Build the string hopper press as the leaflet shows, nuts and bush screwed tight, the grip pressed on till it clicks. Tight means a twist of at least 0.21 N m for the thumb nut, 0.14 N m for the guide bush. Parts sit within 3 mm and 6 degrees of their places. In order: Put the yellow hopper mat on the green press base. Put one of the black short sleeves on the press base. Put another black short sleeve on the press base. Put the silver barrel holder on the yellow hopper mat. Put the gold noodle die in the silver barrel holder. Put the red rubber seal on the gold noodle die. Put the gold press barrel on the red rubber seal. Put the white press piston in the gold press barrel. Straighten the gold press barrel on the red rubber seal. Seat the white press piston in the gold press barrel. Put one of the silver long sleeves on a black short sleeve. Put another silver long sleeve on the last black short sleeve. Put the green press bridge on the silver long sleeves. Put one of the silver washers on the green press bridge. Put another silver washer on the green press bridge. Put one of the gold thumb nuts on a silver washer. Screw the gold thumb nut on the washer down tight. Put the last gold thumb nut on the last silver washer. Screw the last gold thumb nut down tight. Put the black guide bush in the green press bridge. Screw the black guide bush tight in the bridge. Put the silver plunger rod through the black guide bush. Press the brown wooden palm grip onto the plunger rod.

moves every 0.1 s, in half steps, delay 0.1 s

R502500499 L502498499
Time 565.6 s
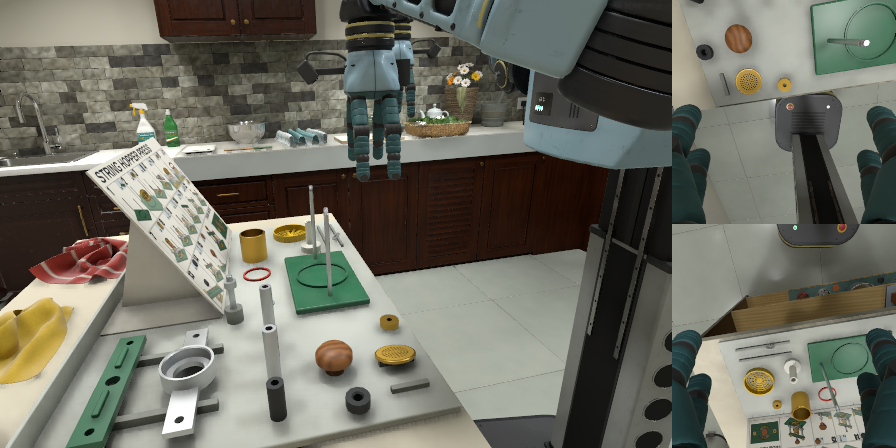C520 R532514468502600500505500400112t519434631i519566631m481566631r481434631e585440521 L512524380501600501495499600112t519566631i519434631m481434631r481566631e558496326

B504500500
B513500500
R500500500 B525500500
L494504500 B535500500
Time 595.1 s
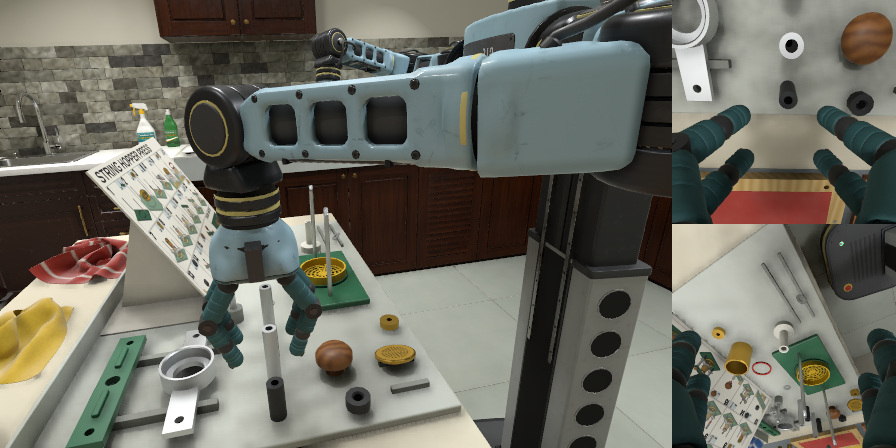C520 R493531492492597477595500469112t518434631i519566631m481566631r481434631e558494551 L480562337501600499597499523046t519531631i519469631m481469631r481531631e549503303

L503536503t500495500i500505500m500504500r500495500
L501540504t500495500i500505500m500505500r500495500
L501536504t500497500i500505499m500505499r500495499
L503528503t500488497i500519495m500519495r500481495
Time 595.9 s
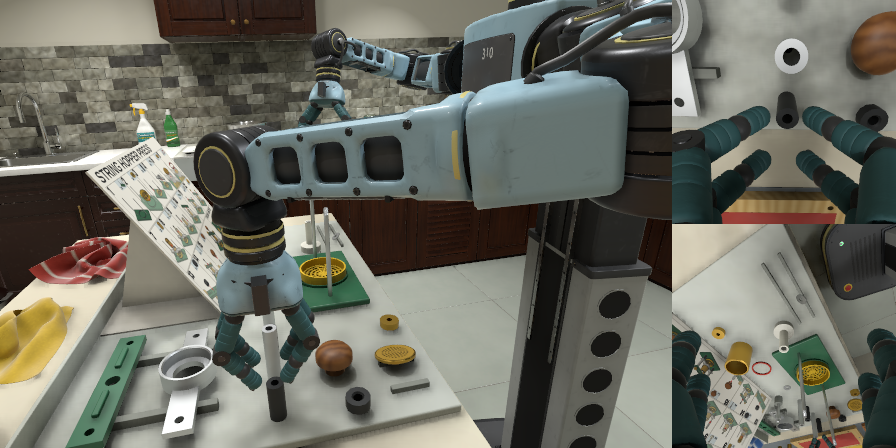C520 R493531492492597477595500469112t518434631i519566631m481566631r481434631e558494551 L480571338501600499597499523025t519522630i519481630m481481630r481519630e549505304

hold
hold
L503502495
L505508488
L508516483
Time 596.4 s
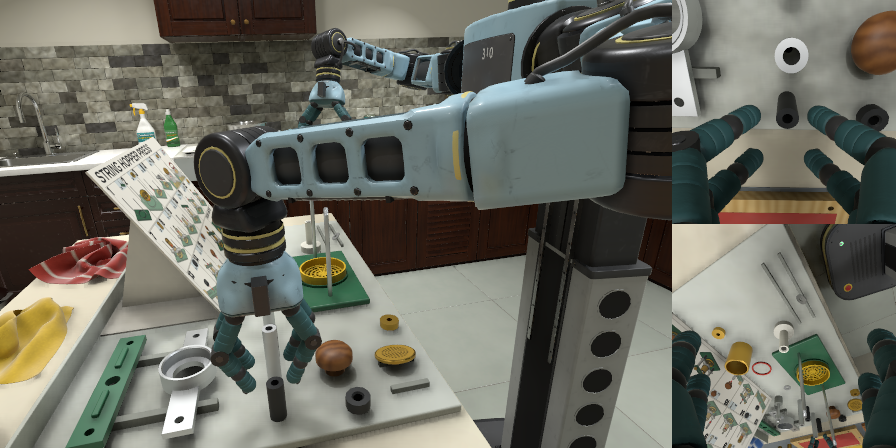C520 R493531493492597477595500469112t518434631i519566631m481566631r481434631e558494551 L480571337501600499597499523032t519524631i519476631m481476631r481524631e549505304

L511524480
L508528485
L506528490
L502524493e498500501
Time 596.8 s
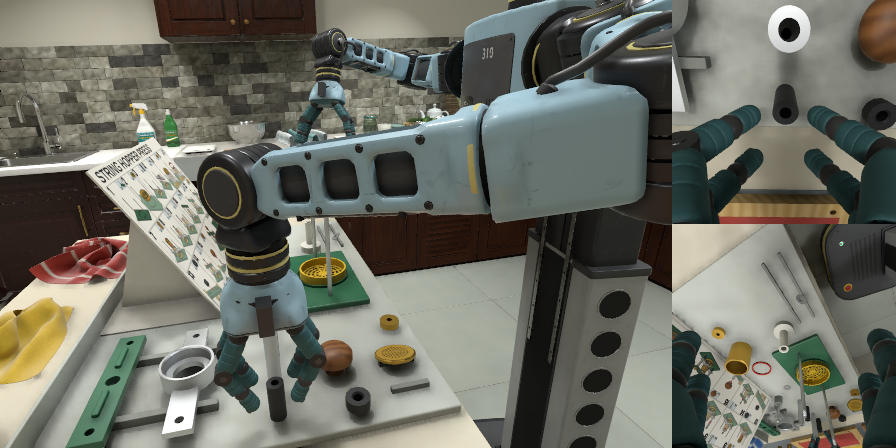C520 R493531492492597477595500469112t518434631i519566631m481566631r481434631e558494551 L481575335501600499597499523032t519524631i519476631m481476631r481524631e550506304

L503518497
hold
hold
L502500499
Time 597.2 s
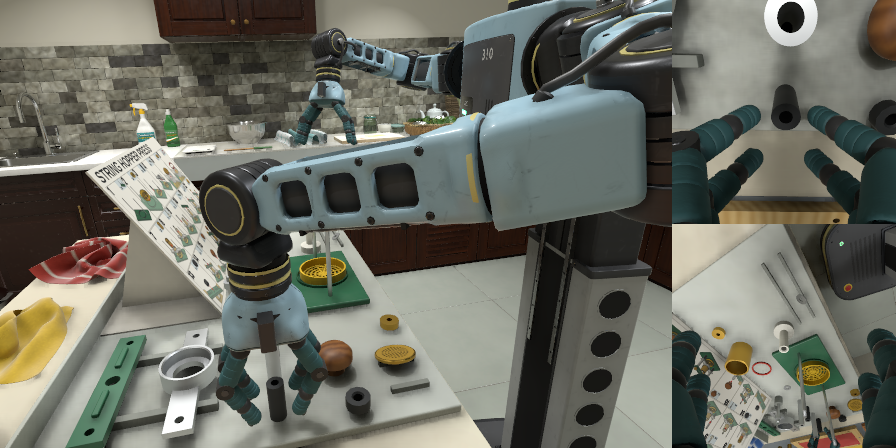C520 R493531492492597477595500469112t518434631i519566631m481566631r481434631e558494551 L481578334501600499597499523032t519524631i519476631m481476631r481524631e550506304

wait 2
Lt500495500i500506500m500505500r500495500
hold
Lt500495500m500505500r500495500
Lt500495500i500506500m500505500r500495500
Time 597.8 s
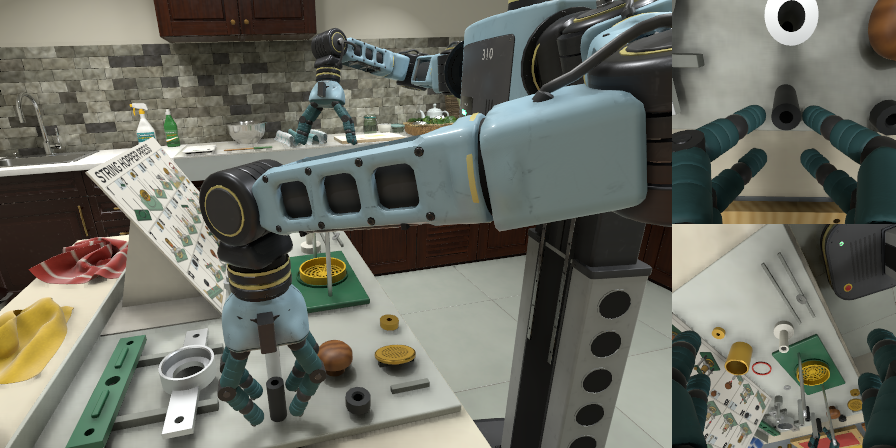C520 R493531492492597477595500469112t518434631i519566631m481566631r481434631e558494551 L481578334501600499597499523023t519520631i519480631m481480631r481520631e550506304

Lt500495500i500506500m500505500r500495500
Lt500495500i500506500m500505500r500495500
Lt500500499i500501500m500505500r500495500
Li500500499m500505500r500495500
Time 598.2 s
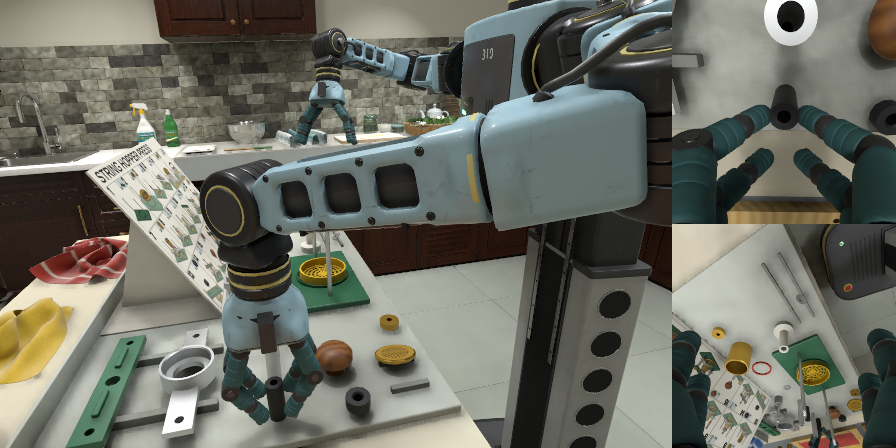C520 R493531492492597477595500469112t518434631i519566631m481566631r481434631e558494551 L481578334501600499597499523016t519516632i519484632m481485631r481515631e550506304

Lm500505500r500495500
Lm500505500r500495500
Lt500501501m500505500r500495500
Lm500505500r500495500
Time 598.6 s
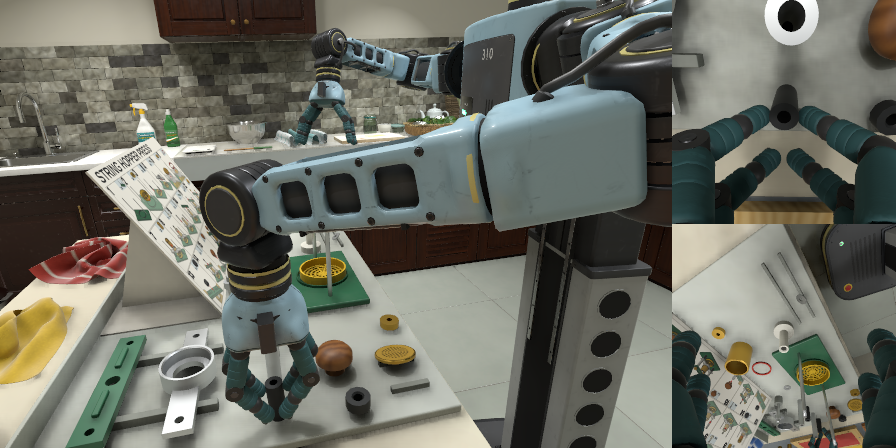C520 R493531492492597477595500469112t518434631i519566631m481566631r481434631e558494551 L481578334501600499597499523018t519517631i519483631m481491631r481509631e550506304

Lt500499500i500503499m500502499r500498499
Lt500494498i500509497m500507496r500493496
L502496499t500491497i500514495m500512494r500488494
L502478501t500493498i500510497m500509496r500491496
L502454501
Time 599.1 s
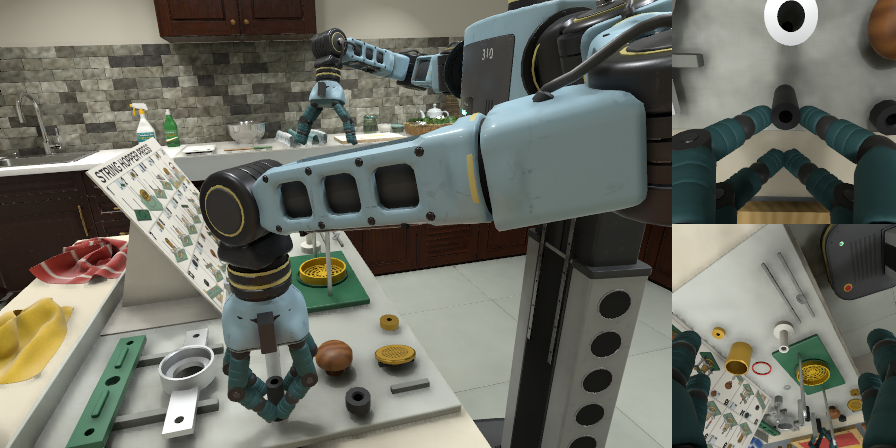C520 R493531492492597477595500469112t518434631i519566631m481566631r481434631e558494551 L481578334501600499597499523015t519517631i519485631m481494630r481506630e550506304

L501422502
L500398500i500510496m500509496
L503386503t500493498i500512496m500510496r500490496
L505382509i500513495m500511495r500489495
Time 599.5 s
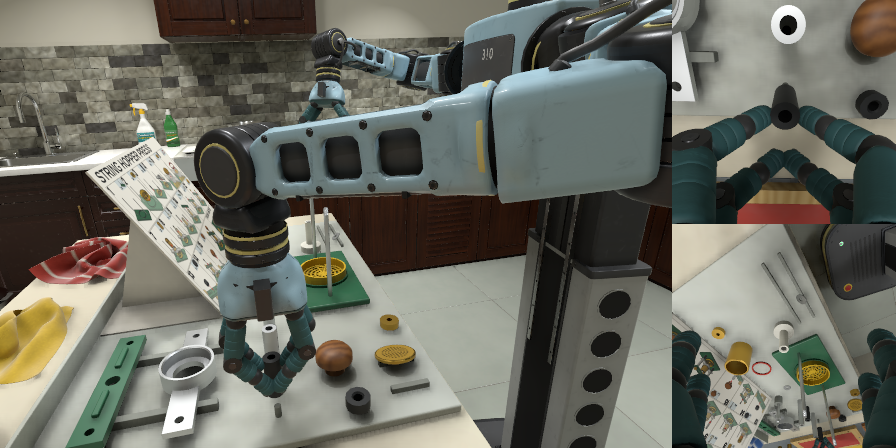C520 R493531492492597477595500469112t518434631i519566631m481566631r481434631e558494551 L481565334500600499597500523015t519516631i519485631m481494630r481506630e551502302

L505388526502490499500t500492497m500512494
L506394542502478499500i500513495
L504402559499466498500
L503406570499462498500
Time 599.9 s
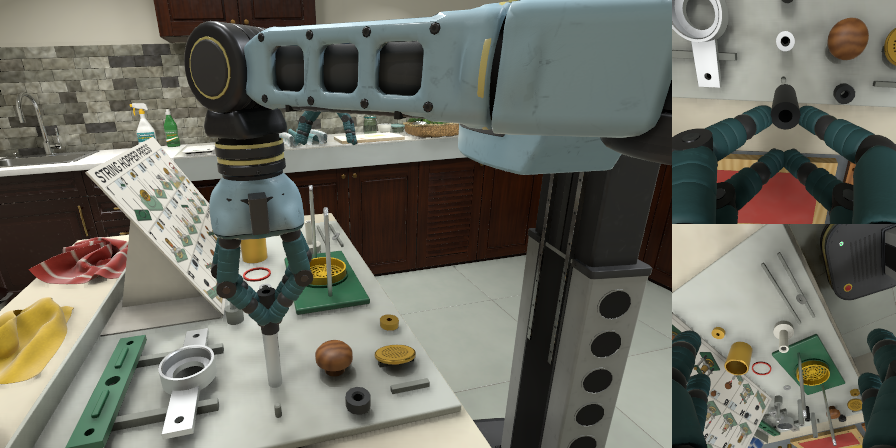C520 R493531492492597477595500469112t518434631i519566631m481566631r481434631e558494551 L482549338500600500596500527014t519516631i519486631m481494630r481506630e551499303

Re499500502 L500410581499460498500e447472527
L502412587500460500500
L506420588500458500500
L508432589500458500500
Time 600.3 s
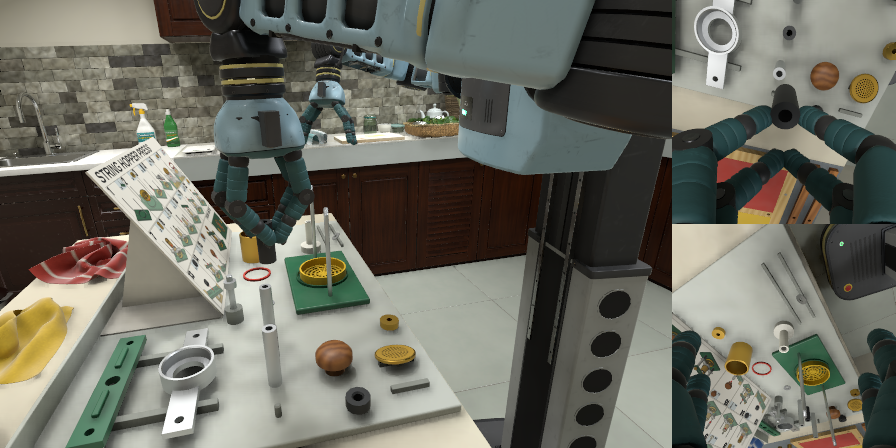C520 R493531492492597478595500469112t518434631i519566631m481566631r481434631e558494551 L481533350501600500587500549014t519516631i519486631m481494630r481506630e543495306

L510454595502458499500
L510472601502458499500e447474546
L511488607502458499500
L514496608500456500500e450472551
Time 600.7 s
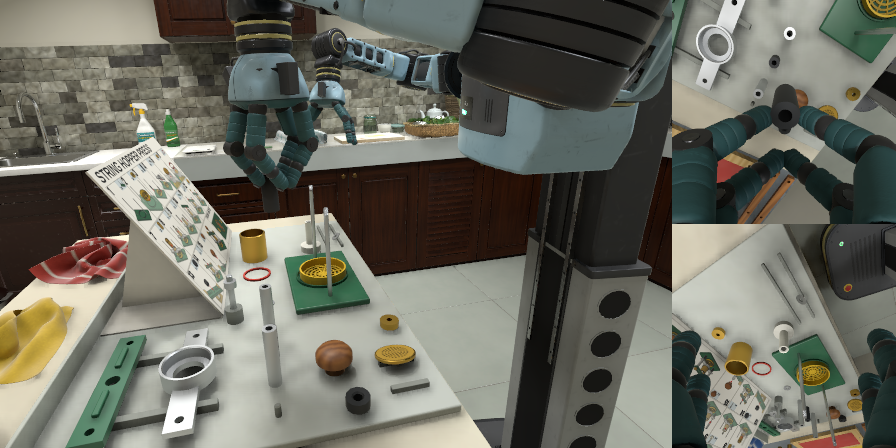C520 R493531493492597478595500469112t518434631i519566631m481566631r481434631e558494551 L482524368501600500571500571014t519516631i519486631m481494630r481506630e531490315

L516500608500456500500
L518500607502456499500
L517500605502458501500
L515500606502456501500
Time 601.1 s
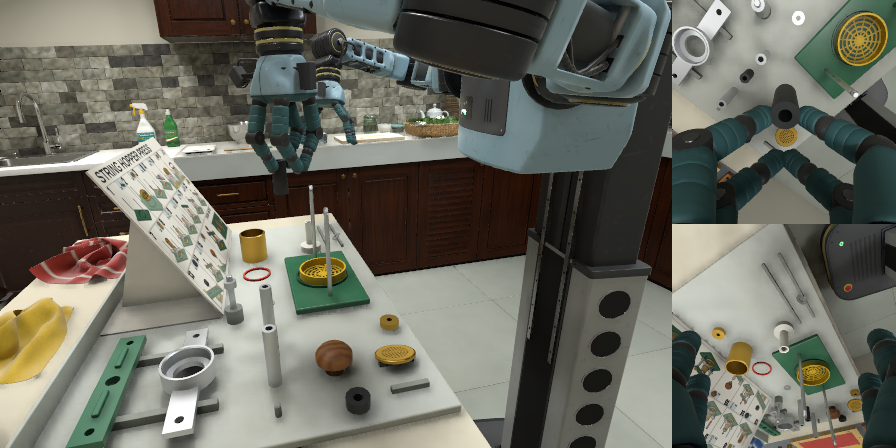C520 R493531493492597477595500469112t518434631i519566631m481566631r481434631e558494551 L485524387501600500550500586014t519516631i519486631m481494630r481506630e523486325

L515498606502456501500
L517496605502456499500
L517496605502458499500
L517498605501458502500
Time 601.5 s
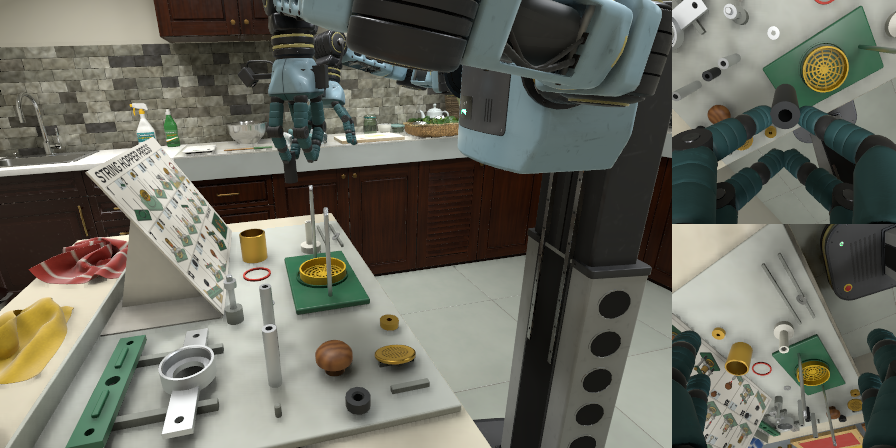C520 R493531493492597477595500469112t518434631i519566631m481566631r481434631e558494551 L487523403501600500530500595014t519516631i519486631m481494630r481506630e517485335

L518498607501456502500
R503498497 L518500607502456501500
L516500608502456501500
L513500604502458501500
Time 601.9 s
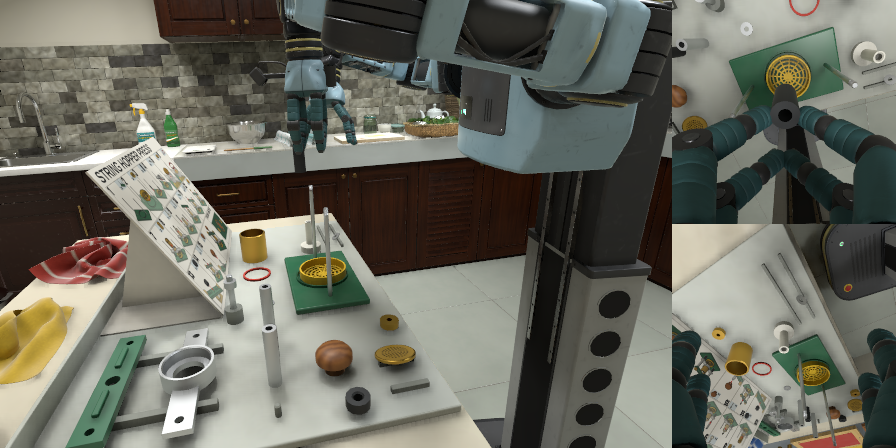C520 R493531493492597477595500469112t518434631i519566631m481566631r481434631e558494551 L489523421501600500505500600014t519516631i519486631m481494630r481506630e512483350

L511502592502462501500
L510506574502468501500
L509516545502480501500
L504520522
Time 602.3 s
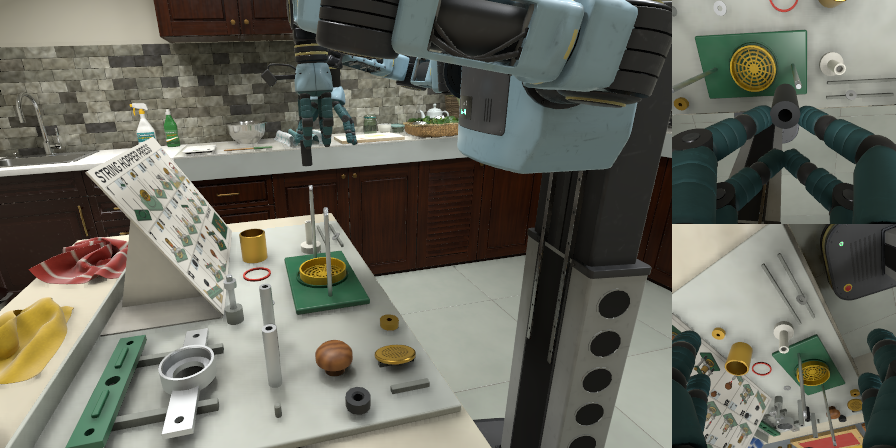C520 R493531493492597477595500469112t518434631i519566631m481566631r481434631e558494551 L491524438501600500482500598014t519516631i519486631m481494630r481506630e510481365

L502518506
L502508499
hold
hold
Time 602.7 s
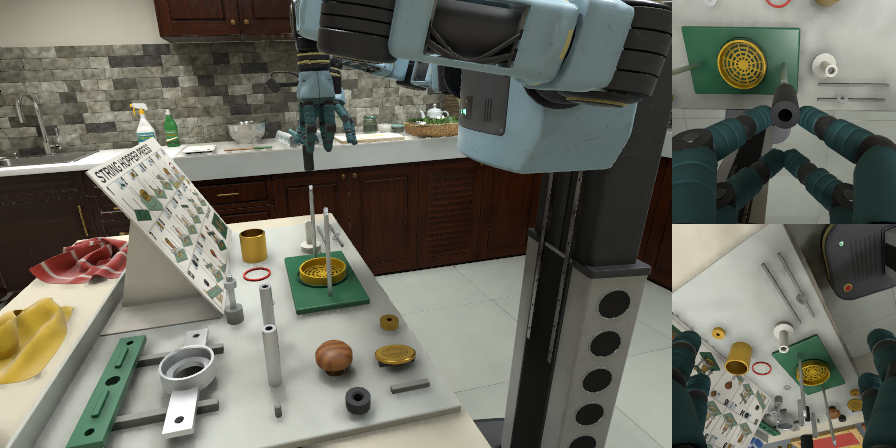C520 R493531492492597477595500470112t518434631i519566631m481566631r481434631e558494551 L491527441501600501478499598014t519516631i519486631m481494630r481506630e510482367

hold
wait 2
L503500495
hold
hold
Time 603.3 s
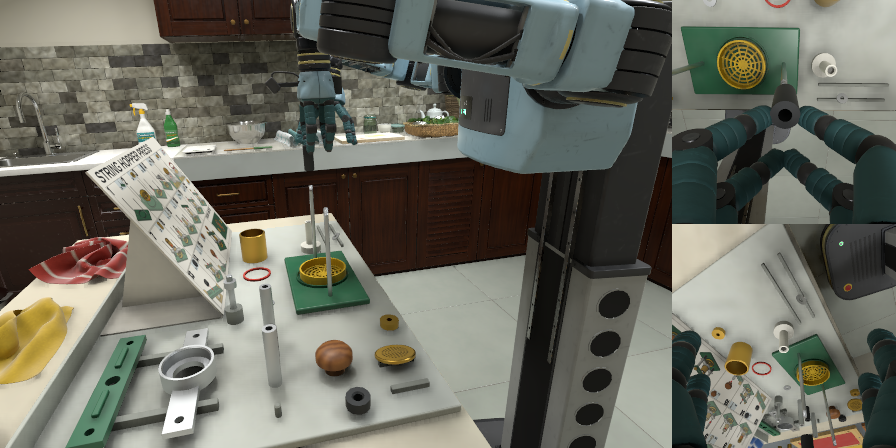C520 R493531493492597477595500469112t518434631i519566631m481566631r481434631e558494551 L491527441500600501478499598014t519516631i519486631m481494630r481506630e510482367

hold
L501506498
L501516498
L501524498
L503528497
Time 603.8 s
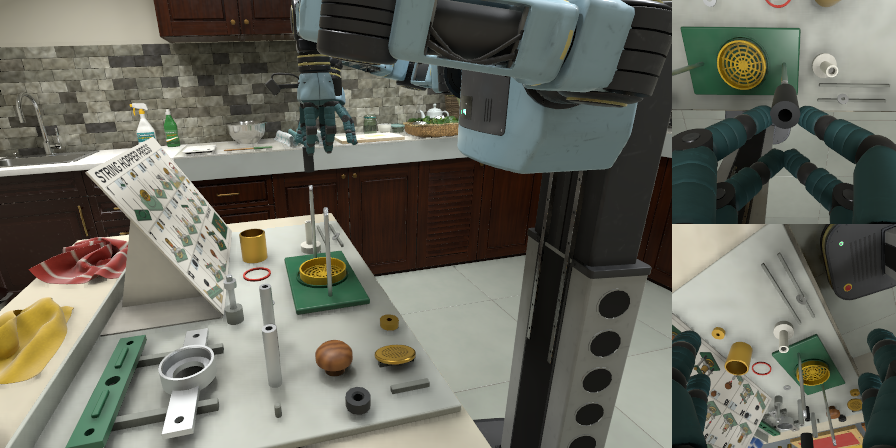C520 R493531493492597477595500469112t518434631i519566631m481566631r481434631e558494551 L491528440500600501478499598014t519516631i519486631m481494630r481506630e510483367

L503526497
L501520498
L502512499
Lt500493498i500514494
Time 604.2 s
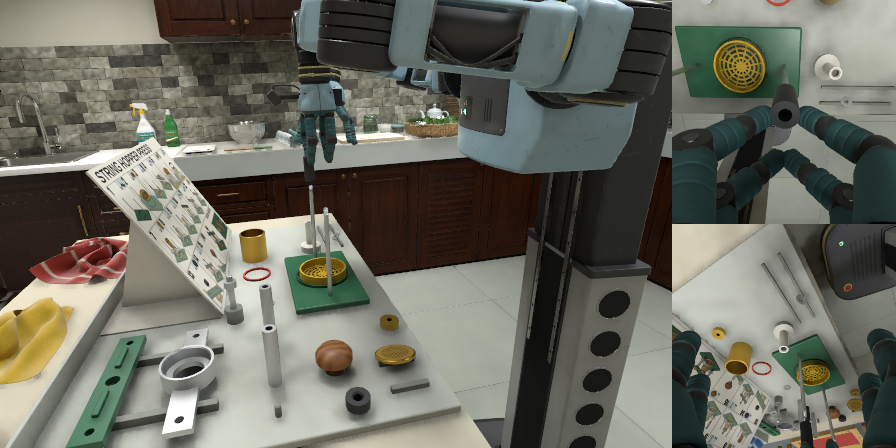C520 R493531493492597477595500469112t518434631i519566631m481566631r481434631e558494551 L491533440500600501478499598014t519516631i519486631m481494630r481506630e510485366

hold
hold
hold
L503502497
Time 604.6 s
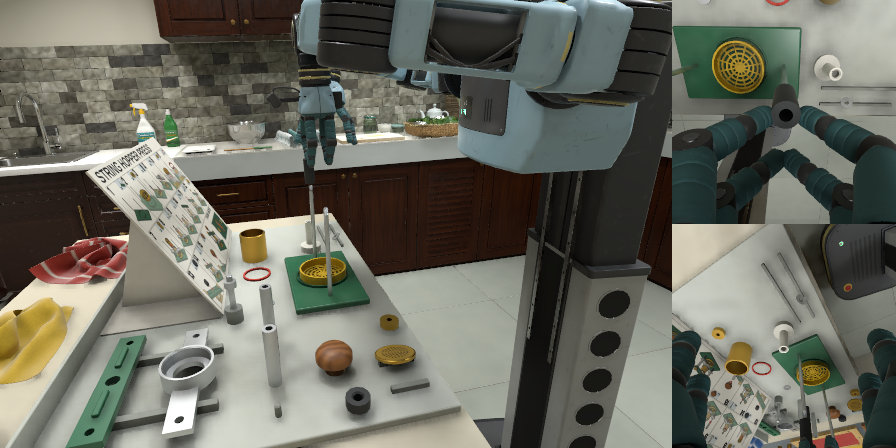C520 R493531493492597477595500469112t518434631i519566631m481566631r481434631e558494551 L491533441500600501478499598014t519516631i519486630m481494630r481506630e510485367

L501508498
L501512498
L501512498
L503512497
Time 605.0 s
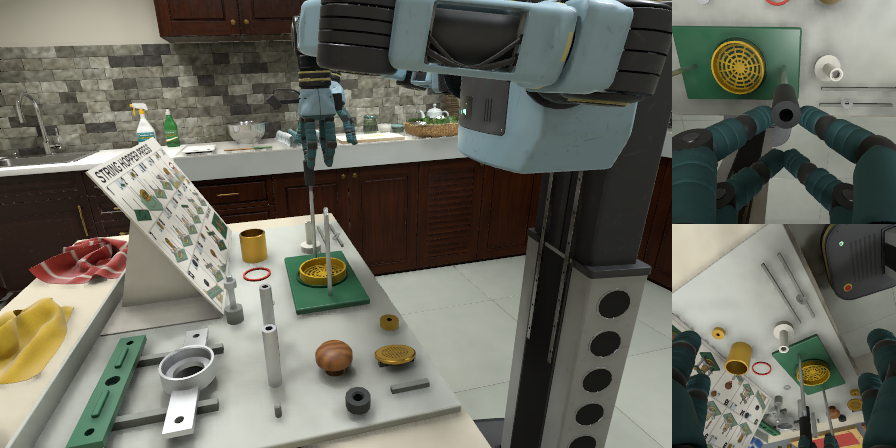C520 R493531493492597477595500469112t518434631i519566631m481566631r481434631e558494551 L491535441500600501478499598014t519516631i519486630m481494630r481506630e510486366

L503514497
L501514498
L501514498
L501512498
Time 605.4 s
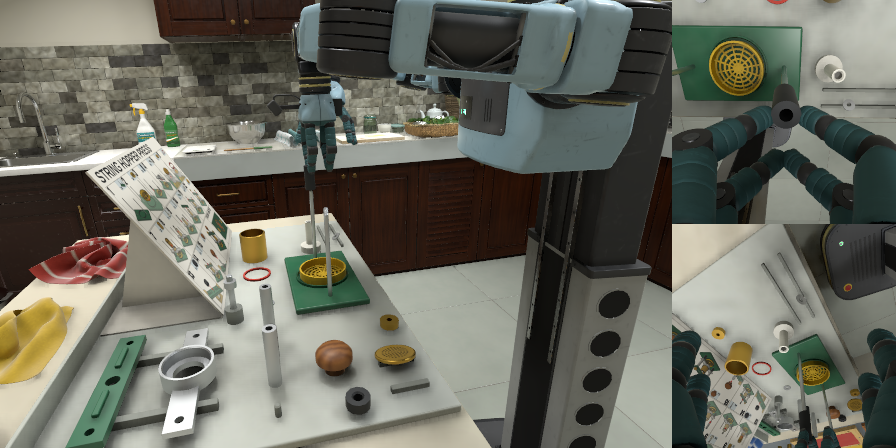C520 R493531493492597477595500469112t518434631i519566631m481566631r481434631e558494551 L491537440501600501478499598014t519516631i519486630m481494630r481506630e510487366

L501512498
L501512498
L501512498
hold
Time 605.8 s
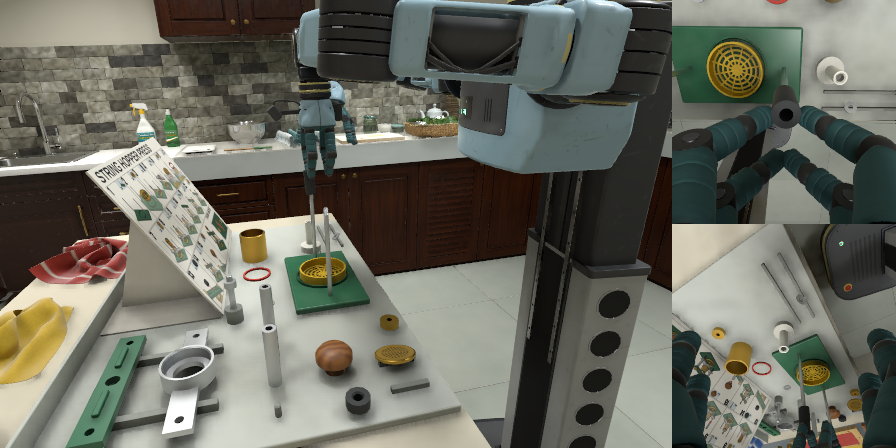C520 R493531493492597477595500469112t518434631i519566631m481566631r481434631e558494551 L491539440500600501478499598014t519516631i519486630m481494630r481506630e509488366

L501504498
hold
hold
L503500497
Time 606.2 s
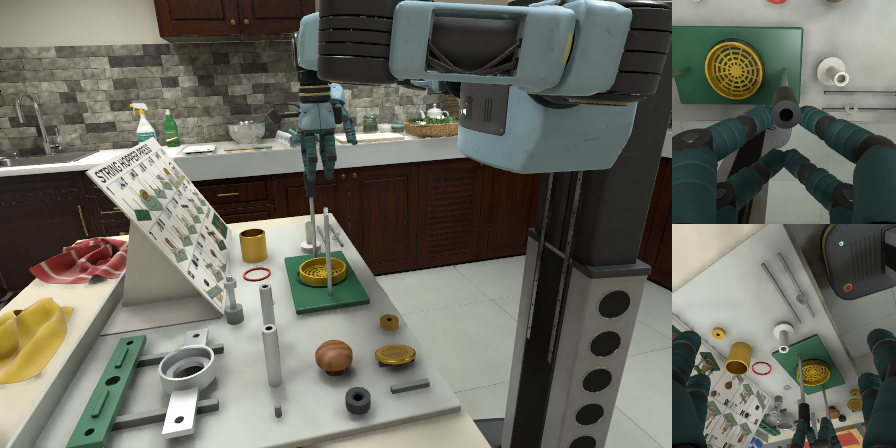C520 R493531493492597477595500469112t518434631i519566631m481566631r481434631e558494551 L491540440500600501478499598014t519516631i519486630m481494630r481506630e509488366

L501506498
L501510498
L501514498
L501514498
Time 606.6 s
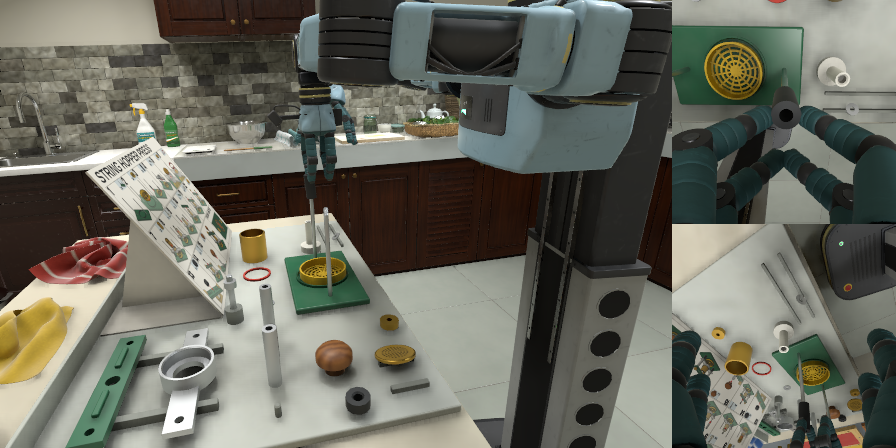C520 R493531493492597477595500469112t518434631i519566631m481566631r481434631e558494551 L491542440500600501478499598014t519516631i519486630m481494630r481506630e509489366

L501514498
L501514498
L501514498
L501514498
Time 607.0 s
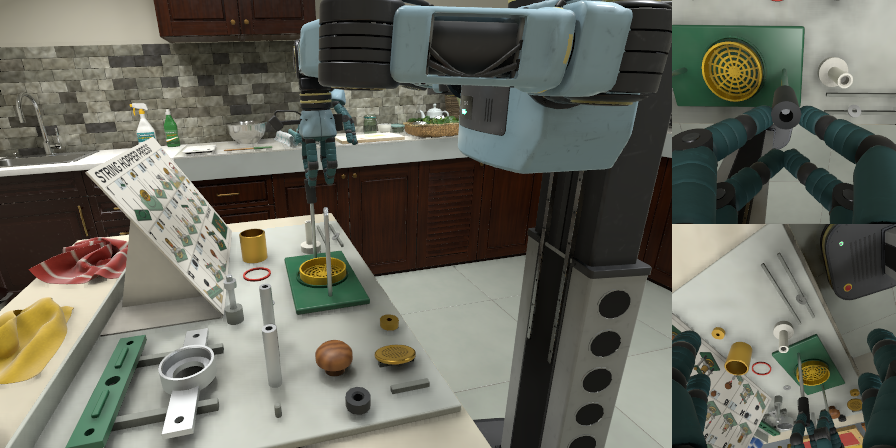C520 R493531493492597477595500469112t518434631i519566631m481566631r481434631e558494551 L491544440500600501478499598014t518516631i519486630m481494630r481506630e509490366

L501514498
L501516498
L501516498
L499514498
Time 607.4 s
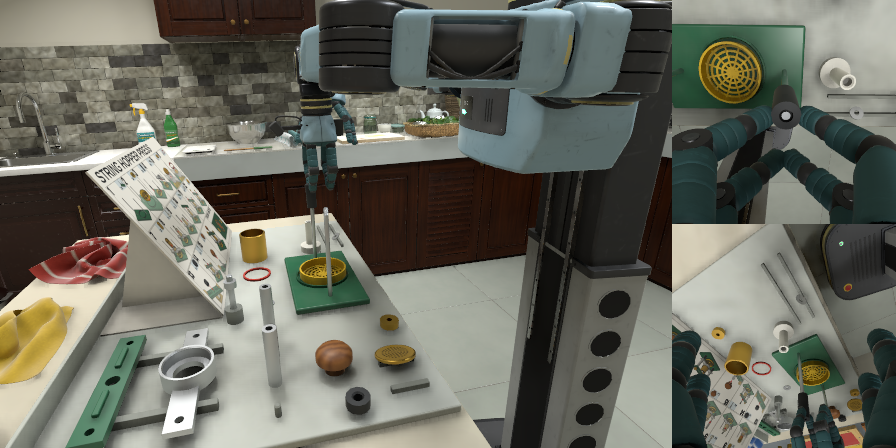C520 R493531493492597477595500469112t518434631i519566631m481566631r481434631e558494551 L491546440500600501478499598014t518516631i519486630m481494630r481506630e509491366

L499514498
L501514498
L501516498
L499516498
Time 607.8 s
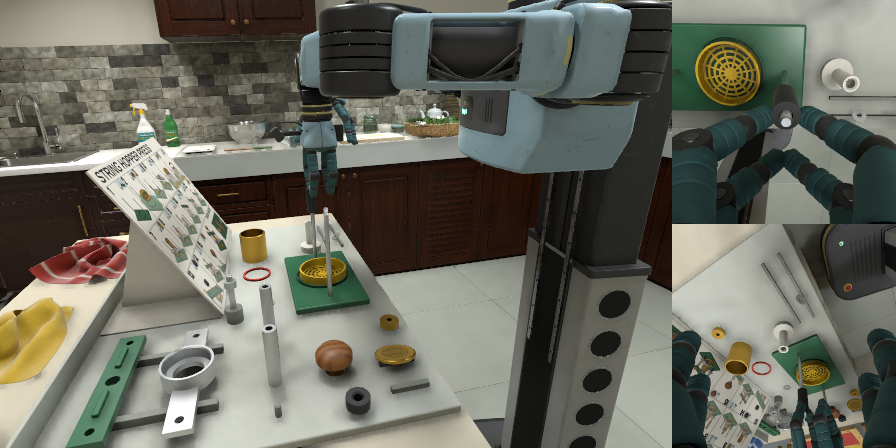C520 R493531493492597477595500469112t518434631i519566631m481566631r481434631e558494551 L491549440500600501478499598014t518516631i519486630m481494630r481506630e509493366

L499514498
L499514498
L499514498
L499514498
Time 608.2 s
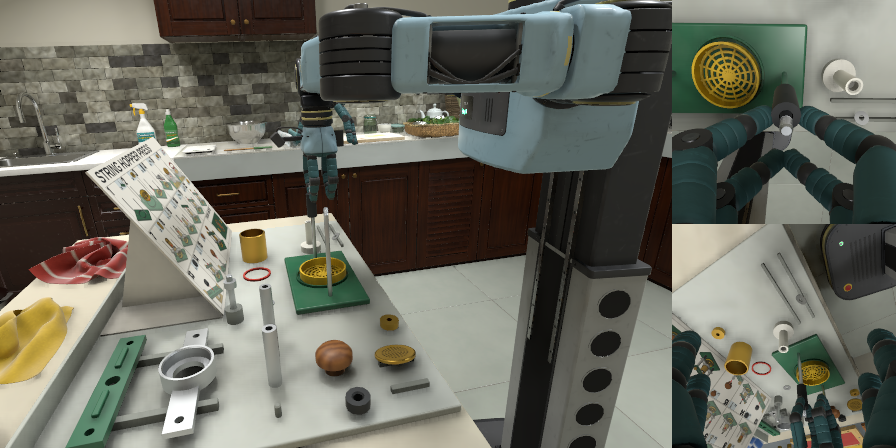C520 R493531493492597477595500469112t518434631i519566631m481566631r481434631e558494551 L491551440500600501478499598014t518516631i519486630m481494630r481506630e509493366

L499514498
L499514498
L499514498
L499514498
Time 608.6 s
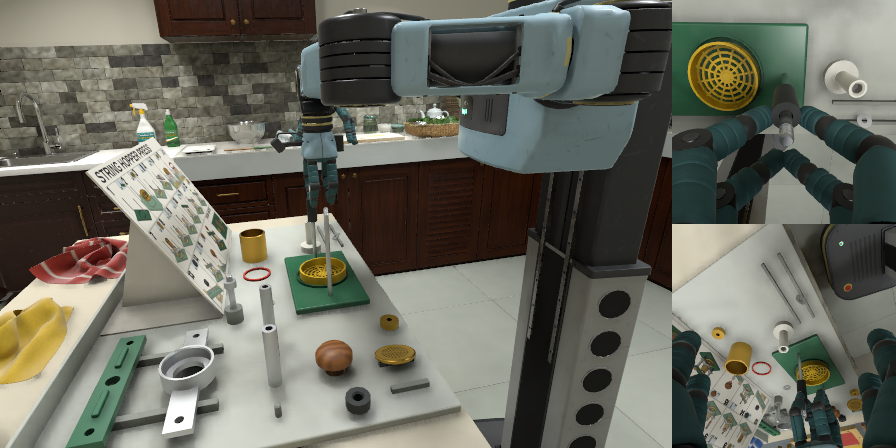C520 R493531493492597477595500469112t518434631i519566631m481566631r481434631e558494551 L491554440500600501478499598014t518516631i519486630m481494630r481506630e509495366

L499514498
L499514498
L501496498
hold
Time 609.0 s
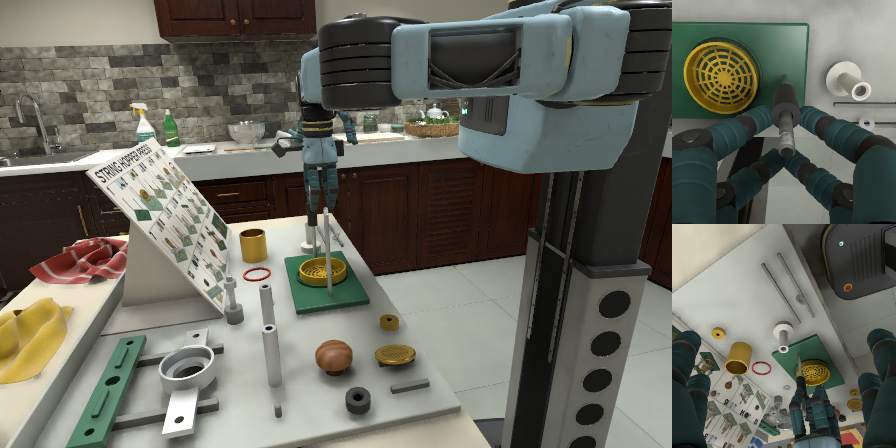C520 R493531493492597477595500469112t518434631i519566631m481566631r481434631e558494551 L491556440500600501478499598014t518516631i519486630m481494630r481506630e509496366

hold
L499494498
hold
hold
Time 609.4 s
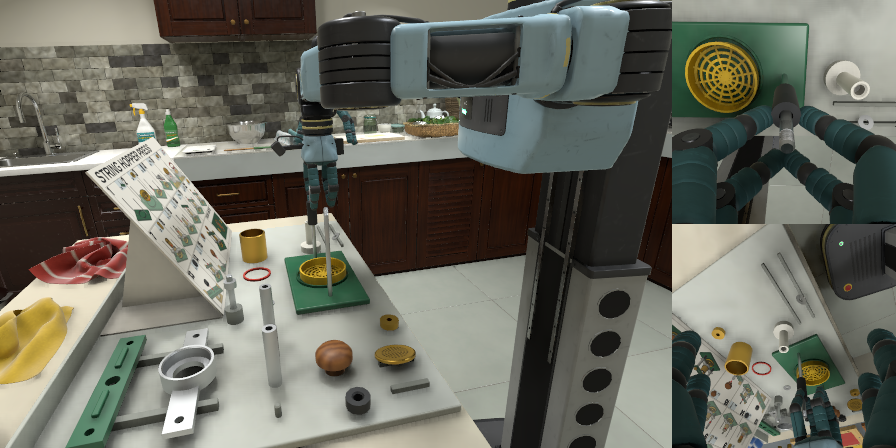C520 R493531493492597477595500469112t518434631i519566631m481566631r481434631e558494551 L491555440501600501478499598014t518516631i519486630m481494630r481506630e509495366

L501500498
L501504498
L503508497
L504510499
L502512499
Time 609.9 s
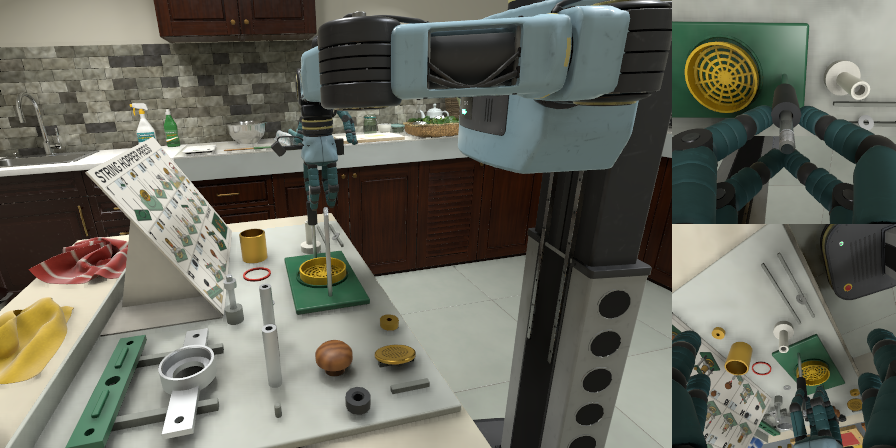C520 R493531493492597477595500469112t518434631i519566631m481566631r481434631e558494551 L491555440500600501478499598014t518516631i519486630m481494630r481506630e509495366

L501512498
L501512498
L501512498
L501512498
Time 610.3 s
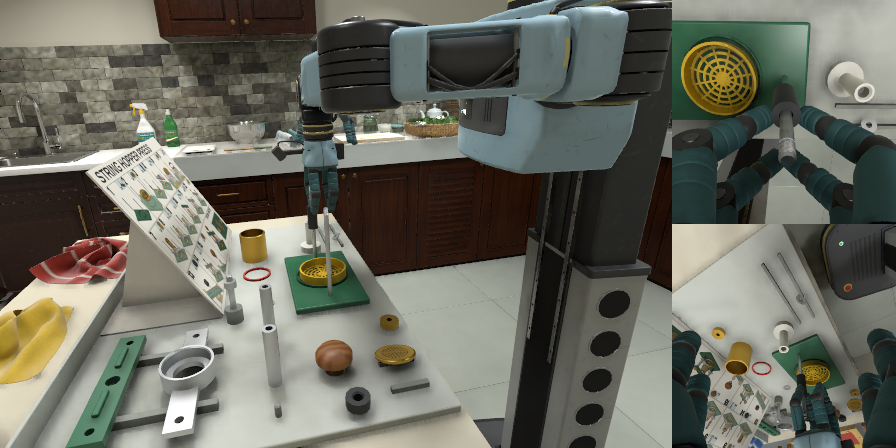C520 R493531493492597477595500469112t518434631i519566631m481566631r481434631e558494551 L491558440500600501478499598014t518516631i519486630m481494630r481506630e509496366

L501510498
L501510498
L501510498
L501510498
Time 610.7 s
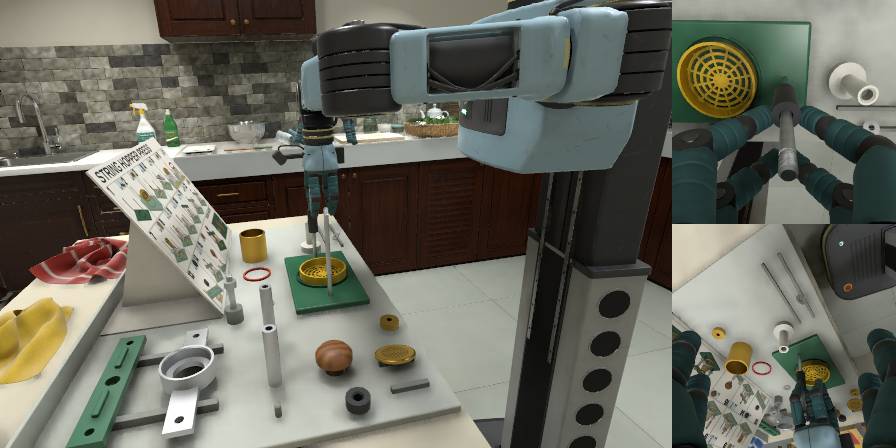C520 R493531493492597477595500469112t518434631i519566631m481566631r481434631e558494551 L491560440500600501478499598014t518516631i519486630m481494630r481506630e509497366

L501512498
L501510498t500492497i499513495
hold
hold
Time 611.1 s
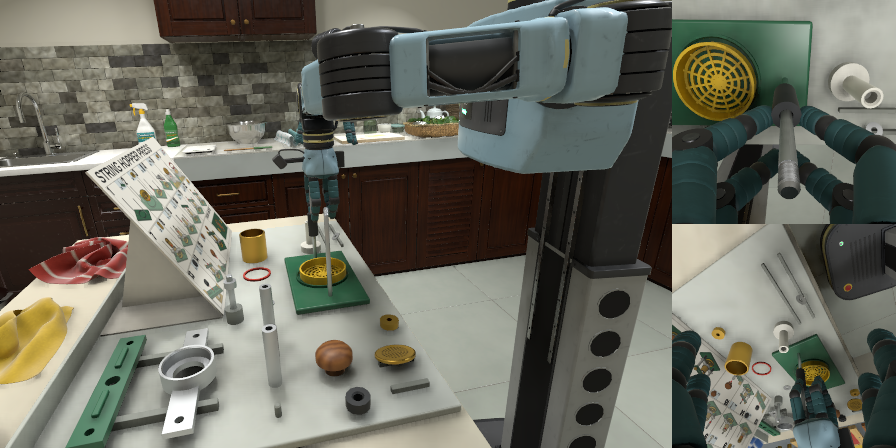C520 R493531493492597477595500469112t518434631i519566631m481566631r481434631e558494551 L491562440500600501478499598014t518516631i519486630m481494630r481506630e509498366

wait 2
L501502498
L501506498
L501508498
L502506499
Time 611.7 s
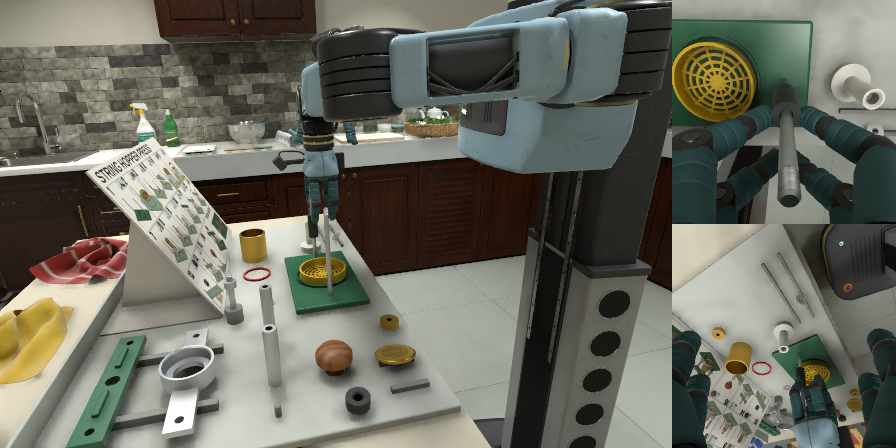C520 R493531493492597477595500469112t518434631i519566631m481566631r481434631e558494551 L491562440500600501478499598014t518516631i519486630m481494630r481506630e509499366

L502504499
hold
L501500498
hold
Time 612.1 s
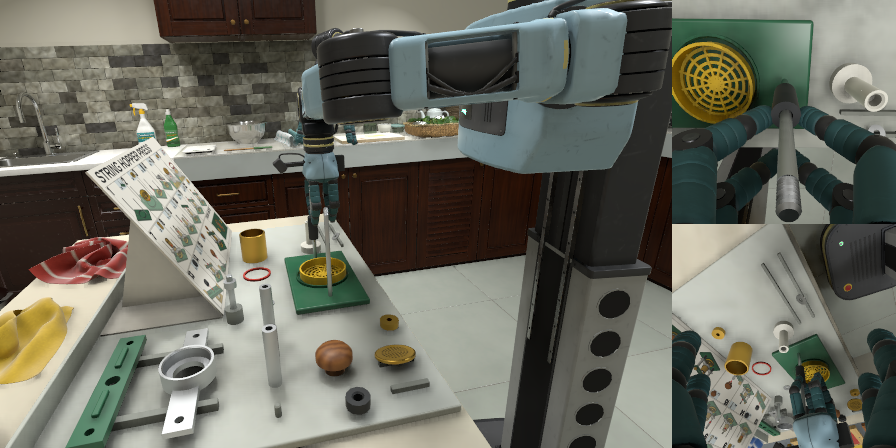C520 R493531493492597477595500469112t518434631i519566631m481566631r481434631e558494551 L491563440500600501478499598014t518516631i519486630m481494630r481506630e509499367

hold
Lt500496499i499507498m500506498r500494498
Lt500499500i500499500m500501500r500501500
Lt500502500i500498500m500498500r500502500
Lt500504500i500496500m500496500r500504500
Lt500511500i500490500m500484500r500515500
Lt500511500i500489500m500483500r500516500
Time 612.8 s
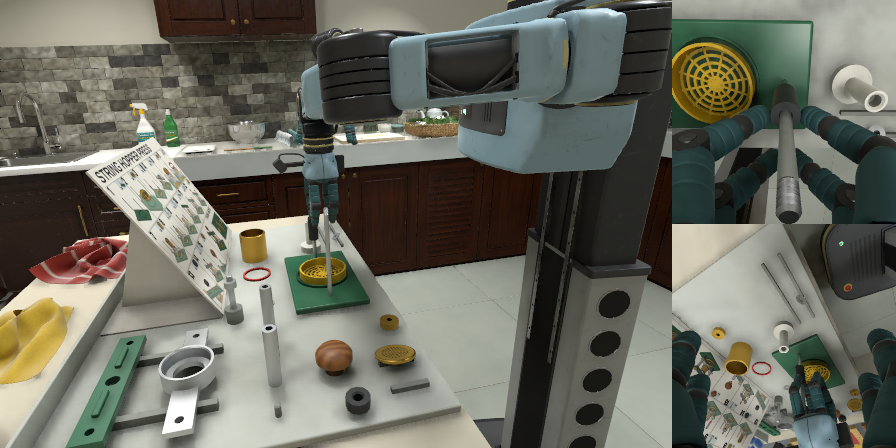C520 R493531493492597477595500469112t518434631i519566631m481566631r481434631e558494551 L491563440500600501478499598020t518519631i519483631m481491631r481509631e509499366

Lt500504500i500494500
Lr500507500
hold
hold
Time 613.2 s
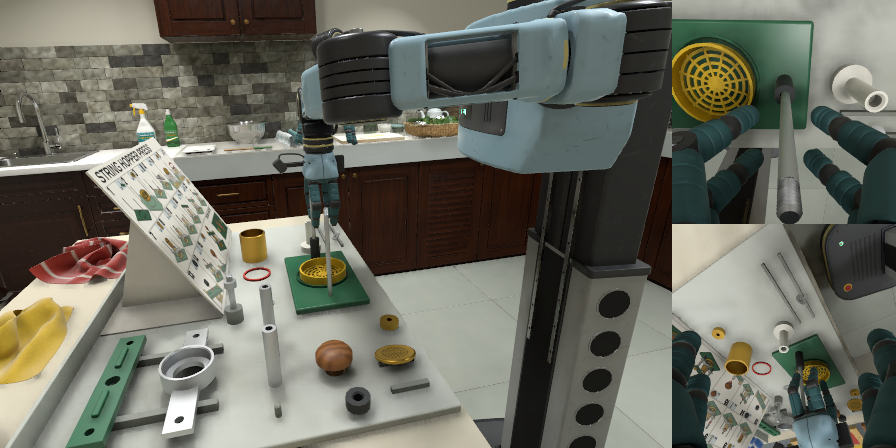C520 R493531493492597477595500469112t518434631i519566631m481566631r481434631e558494551 L491563440500600501478499598035t518526631i519475631m481476631r481524631e509499366

Lr500501500
L504488499
L504468499
L503440497
L501410498
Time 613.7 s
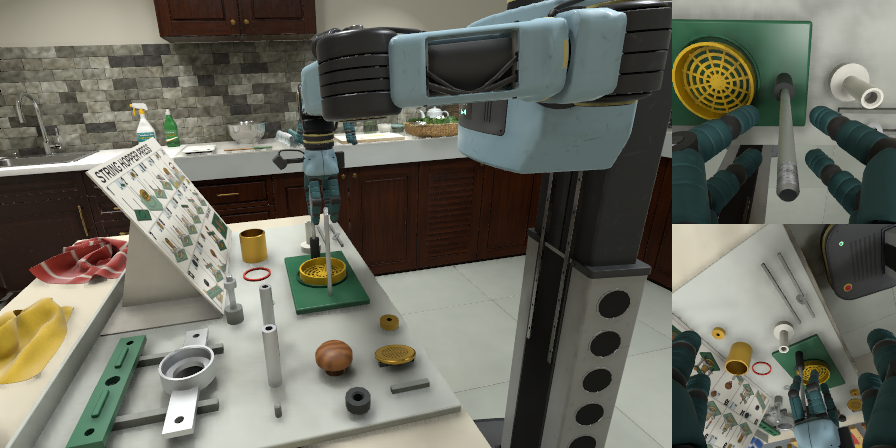C520 R493531493492597477595500469112t518434631i519566631m481566631r481434631e558494551 L491560440500600501478499598034t518525631i519475631m481475631r481525631e509498366

L501390498
L503380497
L502386493
L500400484498506499500
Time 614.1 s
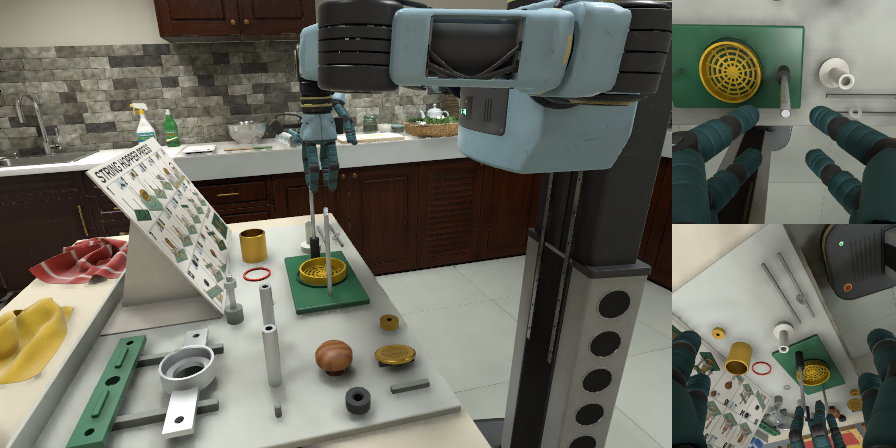C520 R493531493492597477595500469112t518434631i519566631m481566631r481434631e558494551 L491542440500600502478498598034t518525631i519475631m481475631r481525631e509491366

L495426468498516499500
L489454447499528498500
L487480431500536500500
L485496419500540500500
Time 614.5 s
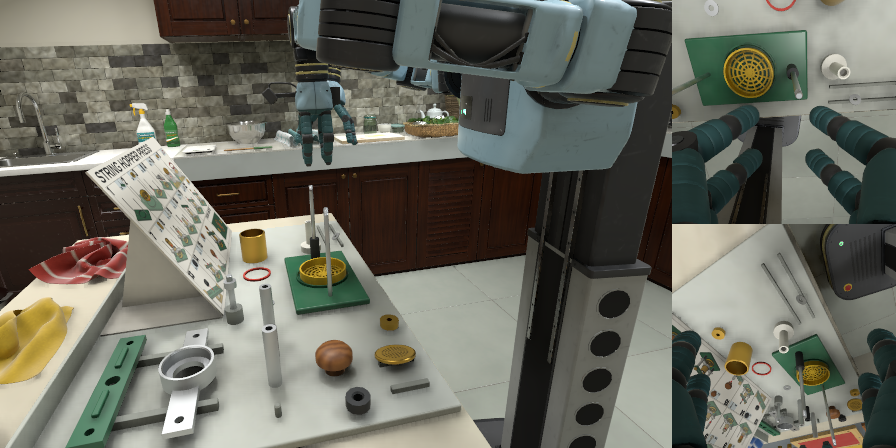C520 R493531493492597477595500469112t518434631i519566631m481566631r481434631e558494551 L489530433501600501491499600034t518525631i519475631m481475631r481525631e510485360

L487502416500542500500
L487504416500544500500
L487502416498544501500
L487500416498544501500
